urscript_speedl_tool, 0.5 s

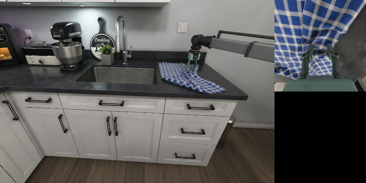R 439 358 997, 0 100 3, 100 0 1, 43. Base. Camera 1314, 0 50 87, 100 -1 0

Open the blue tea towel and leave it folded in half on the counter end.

speedl(in_tool([-0.002, -0.002, 0.052, -0.01, 0.00, 0.04]), a=5)
rq_move(140)
set_base([0.000, 0.000, 0.000])
